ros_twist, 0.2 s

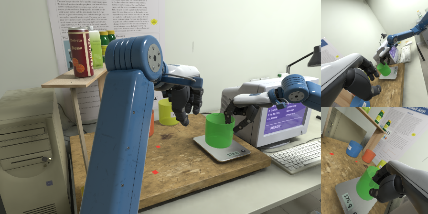R 734 -53 116, 25 18 -95, 82 48 30, 3, tips 21 56 176, 33 80 178, 8 80 178, -15 61 79, -31 59 72. L 555 279 302, 23 -31 -92, -56 73 -39, 27, tips 21 -42 176, 34 -91 178, 8 -91 178, -14 -57 93, -31 -55 84. Camera 51 577 542, 86 -37 -35, -39 -92 -1

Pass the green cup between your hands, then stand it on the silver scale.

right_twist: {linear: {x: 0.000, y: 0.000, z: 0.000}, angular: {x: 0.00, y: 0.00, z: 0.00}}
right_gripper: {position: 0.005}
right_thumb: {thumb_x: -0.001, thumb_y: -0.012, thumb_z: 0.002}
right_index: {index_x: 0.000, index_y: 0.010, index_z: 0.001}
right_middle: {middle_x: 0.001, middle_y: 0.013, middle_z: 0.003}
right_ring: {ring_x: 0.000, ring_y: 0.000, ring_z: 0.000}
right_little: {little_x: 0.000, little_y: 0.000, little_z: 0.000}
left_twist: {linear: {x: 0.000, y: 0.000, z: 0.000}, angular: {x: 0.00, y: 0.00, z: 0.00}}
left_gripper: {position: 0.027}
left_thumb: {thumb_x: 0.000, thumb_y: 0.000, thumb_z: 0.000}
left_index: {index_x: 0.000, index_y: 0.000, index_z: 0.000}
left_middle: {middle_x: 0.000, middle_y: 0.000, middle_z: 0.000}
left_ring: {ring_x: 0.000, ring_y: 0.000, ring_z: 0.000}
left_little: {little_x: 0.000, little_y: 0.000, little_z: 0.000}
